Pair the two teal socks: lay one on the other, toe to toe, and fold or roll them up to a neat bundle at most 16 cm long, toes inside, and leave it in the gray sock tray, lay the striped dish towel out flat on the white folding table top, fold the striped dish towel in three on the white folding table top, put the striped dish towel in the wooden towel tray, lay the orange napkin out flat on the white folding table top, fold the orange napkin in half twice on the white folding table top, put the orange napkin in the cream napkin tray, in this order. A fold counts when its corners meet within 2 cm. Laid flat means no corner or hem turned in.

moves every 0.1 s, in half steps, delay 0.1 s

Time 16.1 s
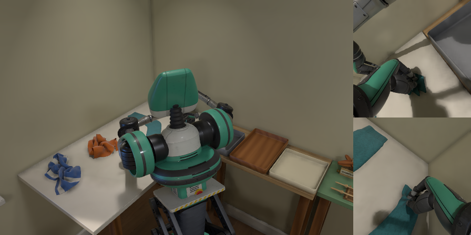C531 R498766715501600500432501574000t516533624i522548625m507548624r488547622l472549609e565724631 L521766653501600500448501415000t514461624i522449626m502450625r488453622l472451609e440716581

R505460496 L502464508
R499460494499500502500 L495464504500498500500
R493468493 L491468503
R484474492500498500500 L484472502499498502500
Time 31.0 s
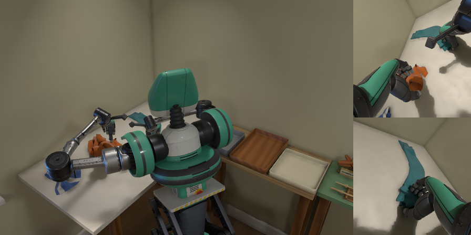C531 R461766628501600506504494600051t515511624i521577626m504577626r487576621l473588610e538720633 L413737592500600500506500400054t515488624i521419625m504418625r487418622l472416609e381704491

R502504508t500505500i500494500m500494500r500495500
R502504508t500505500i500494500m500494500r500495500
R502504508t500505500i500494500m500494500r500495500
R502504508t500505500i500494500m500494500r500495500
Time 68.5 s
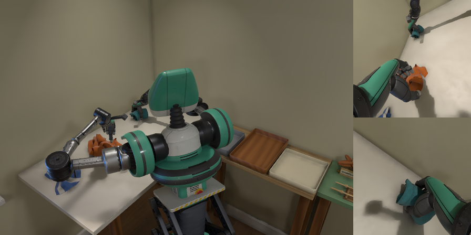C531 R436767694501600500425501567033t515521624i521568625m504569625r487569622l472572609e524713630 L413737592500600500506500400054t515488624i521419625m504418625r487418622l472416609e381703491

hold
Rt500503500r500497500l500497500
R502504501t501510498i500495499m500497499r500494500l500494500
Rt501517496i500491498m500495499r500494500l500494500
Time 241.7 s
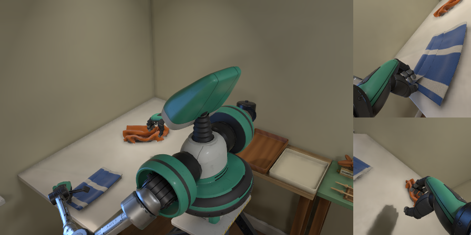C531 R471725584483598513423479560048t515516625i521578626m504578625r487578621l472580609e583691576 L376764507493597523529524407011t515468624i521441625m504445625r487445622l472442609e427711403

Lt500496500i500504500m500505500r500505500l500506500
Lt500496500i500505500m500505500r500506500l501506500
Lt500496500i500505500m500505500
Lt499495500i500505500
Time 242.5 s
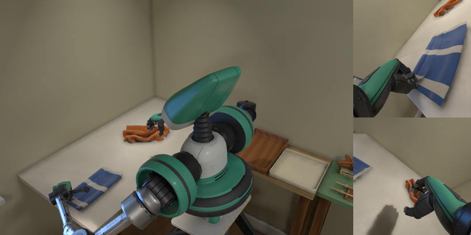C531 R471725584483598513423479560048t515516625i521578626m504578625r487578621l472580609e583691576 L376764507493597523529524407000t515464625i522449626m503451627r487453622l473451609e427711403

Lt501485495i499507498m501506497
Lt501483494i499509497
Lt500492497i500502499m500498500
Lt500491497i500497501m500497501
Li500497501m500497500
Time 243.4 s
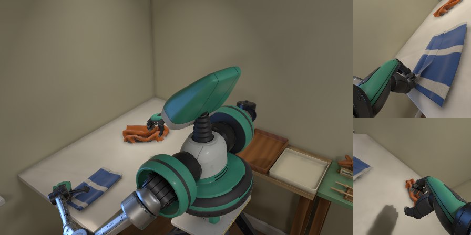C531 R471725584483598513423479560048t515516625i521578626m504578625r487578621l472580609e583691576 L376764507493597523529524407000t515459624i522445627m504445627r487453622l473451609e427711403

Li500497501
Lm500503498
Li500497500
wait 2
L499492502498492499500m501503498
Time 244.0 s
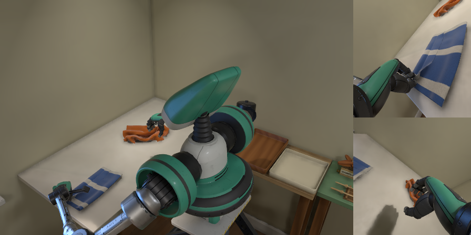C531 R471725584483598513423479560048t515516625i521578626m504578625r487578621l472580609e583691576 L376764507493597523529524407000t516457623i521441628m504446626r487453622l473451609e427711403

L495484504495484497500
L494482506489478495500
L492482509487472494500m500503498
L490484512485470493500
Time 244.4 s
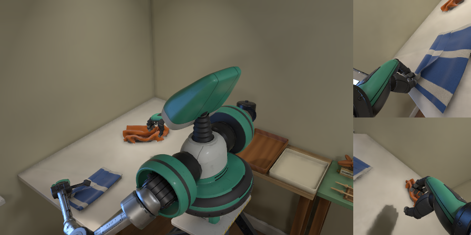C531 R471725584483598513423479560048t515516625i521578626m504578625r487578621l472580609e583691576 L375761508494598517541518411000t516456623i521442628m504447625r487453622l473451609e427710404

L487488513482472491500
L484492514482472488500m500503498
L484494514482472488500
L485496512483474486500
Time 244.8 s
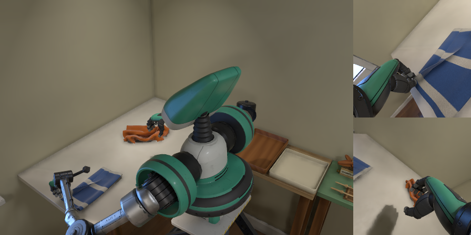C531 R471725584483598513423479560048t515516625i521578626m504578625r487578621l472580609e583691576 L372759510500600504561503421000t516456623i521442628m504448624r487453622l473451609e425711412

L485498512483474486500m500503498
L485502512484474485500
L485504512485474486500
L486506510485474486500m501502499
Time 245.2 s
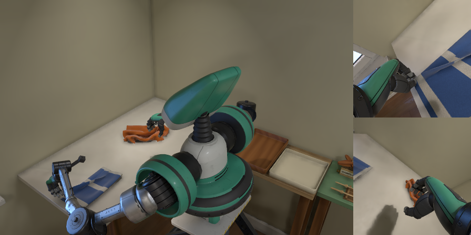C531 R471725584483598514423479560048t515516625i521578626m504578625r487578621l472580609e583691576 L369759513513599492576485437000t516455623i521442628m504450622r487453622l473451609e422709427

L487508508486474484500
L488510507489476483500m500502499
L490510505490478486500
L491508503492484490500m500501499
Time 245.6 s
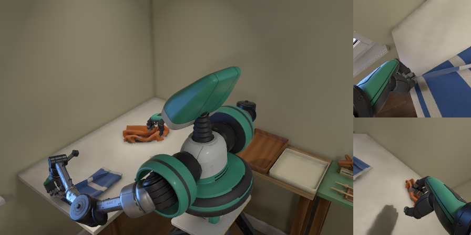C531 R471725584483598513423479560048t515516625i521578626m504578625r487578621l472580609e583691576 L366762514527595487583470454000t516455623i521442628m504451622r487453622l473451609e422706439

L494506501495488492500m500501499
hold
Lm500501499
L500498500499500502500
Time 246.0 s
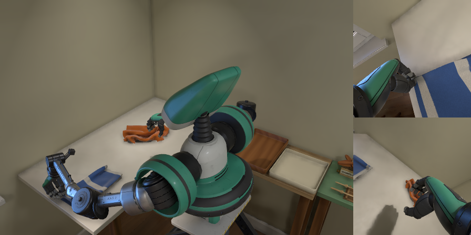C531 R471725584483598513423479560048t515516625i521578626m504578625r487578621l472580609e583691576 L366762514531594486584466459000t516455623i521442628m504452621r487453622l473451609e422705443

Lm500501499
Lm500501499
hold
L500498500t499508502i500503498m500491505r500492500l499495500
L495488504503504507500t499515502i500496497m500483506r500487500l499488500
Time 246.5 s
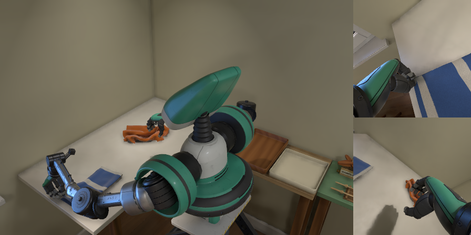C531 R471725584483598513423479560048t515516625i521578626m504578625r487578621l472580609e583691576 L366762514531594486585466459000t516455623i521442628m504452621r487453622l473451609e422705443

L491476506506508513500t499523501i500489495m500478505r500479502l500480500
L491468499510516518500t500521500i500480497m500484501r500481500l500479500
L494460491512526518500i500483500m500488499r501488499l500485500
L497460486512530515500t500506500i500491502r500491499l500490500e490498441
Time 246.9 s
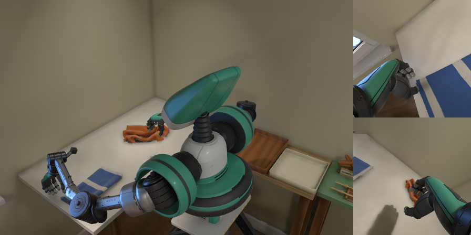C531 R471725584483598513423479560048t515516625i521578626m504578625r487578621l472580609e583691576 L364757515519597488583477450034t515479624i521429624m504430626r487431622l472429610e422705438

L501466487512532515500i500498501
L504474486510534511500
L507482485507536507500r500499500
L507486485507536504500
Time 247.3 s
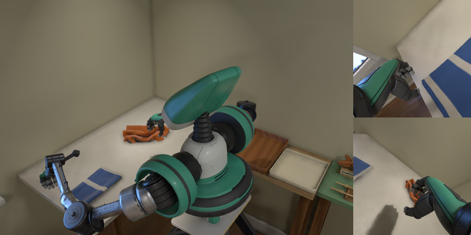C531 R471725584483598513423479560048t515516625i521578626m504578625r487578621l472580609e583691576 L364750512507599493570490429042t515482624i521424625m504425625r487424622l472422610e420706427

L508490484506536502500
L509490482504536500500
L511492483506538502500
L512494482506538502500
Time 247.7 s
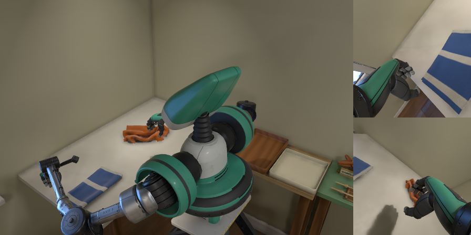C531 R471725584483598513423479560048t515516625i521578626m504578625r487578621l472580609e583691576 L365748509503600495548494412042t515482624i521424625m504425625r487424622l472422610e420705420

L510494480506536502500
L508494481504536500500
L510498485504538500500
L509498487503538502500
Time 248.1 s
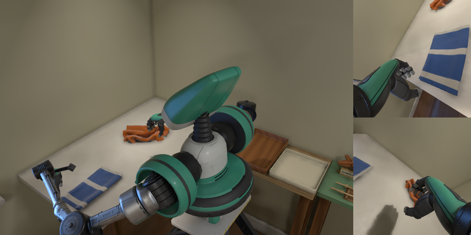C531 R471725584483598513423479560048t515516625i521578626m504578625r487578621l472580609e583691576 L368747505501600499521499402042t515482624i521424625m504425625r487424622l472422610e421705416

L508500488502538501500
L509502489500536500500
L510504492500536500500
L512504493500538500500
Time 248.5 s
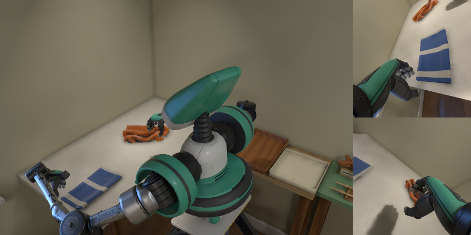C531 R471725584483598513423479560048t515516625i521578626m504578625r487578621l472580609e583691576 L369747502500600500493500400042t515482624i521424625m504425625r487424622l472422610e420705416

L512504493500538500500
L513506494498538499500
L512508496498538499500
L512508496500534500500
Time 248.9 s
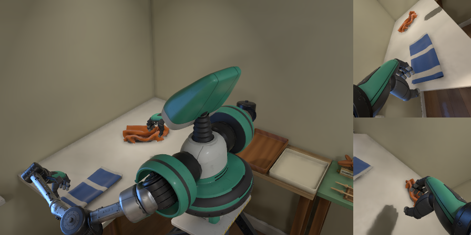C531 R471725584483598513423479560048t515516625i521578626m504578625r487578621l472580609e583691576 L372749501500600500462500408042t515482624i521424625m504425625r487424622l472422610e419704423

L511508498500530500500
L508506498500524500500
L507504500500516500500
L503504499498508499500
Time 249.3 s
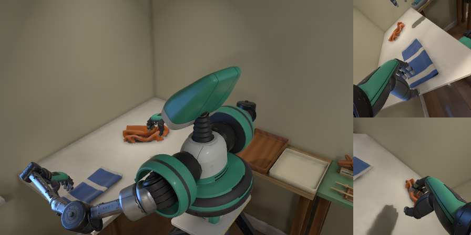C531 R471725584483598513423479560048t515516625i521578626m504578625r487578621l472580609e583691576 L374750501500600500446500416042t515482624i521424625m504425625r487424622l472422610e419703426

hold
hold
hold
L509526508500502500500
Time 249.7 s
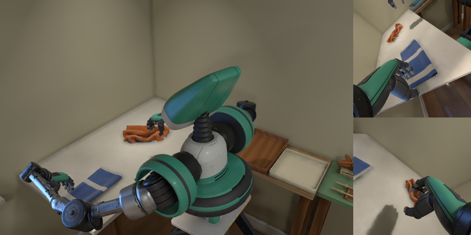C531 R471725584483598513423479560048t515516625i521578626m504578625r487578621l472580609e583691576 L374751501500600500445500417042t515482624i521424625m504425625r487424622l472422610e419703427

L515552517500504500500
L514566516500504500500
L506560509
L503538502
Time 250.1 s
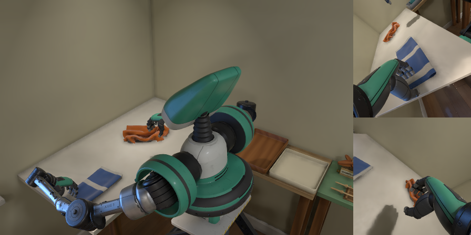C531 R471725584483598513423479560048t515516625i521578626m504578625r487578621l472580609e583691576 L377762504501600500442500418042t515482624i521424625m504425625r487424622l472422610e421706431

hold
L500500500
hold
hold
L500500500
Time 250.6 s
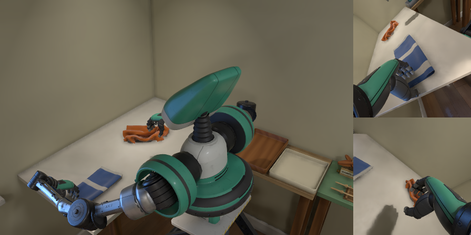C531 R471725584483598513423479560048t515516625i521578626m504578625r487578621l472580609e583691576 L377765504500600500443500418042t515482624i521424625m504425625r487424622l472422610e422707432

L501504498500502500500
L501508498
L500506500
hold
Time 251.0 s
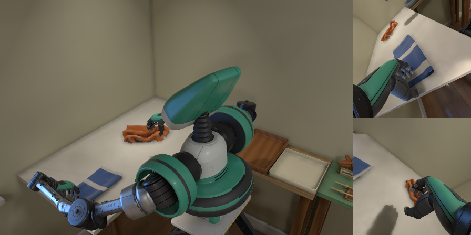C531 R471725584483598513423479560048t515516625i521578626m504578625r487578621l472580609e583691576 L377766504500600500442500419042t515482624i521425625m504425625r487424622l472422610e422707433

L498502496
L494504491
L490504486
L488502482
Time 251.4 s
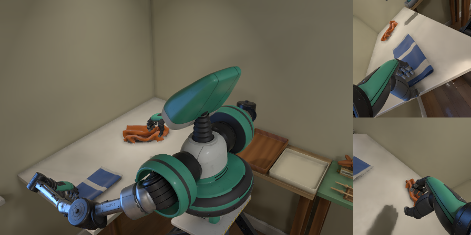C531 R471725584483598513423479560048t515516625i521578626m504578625r487578621l472580609e583691576 L376766503500600500442500419043t515482624i521424625m504424625r487424622l472422610e422707433

L484504480502500497500i500501500
L483504479506500494500
L482506476512500493500
L482508476517500489500
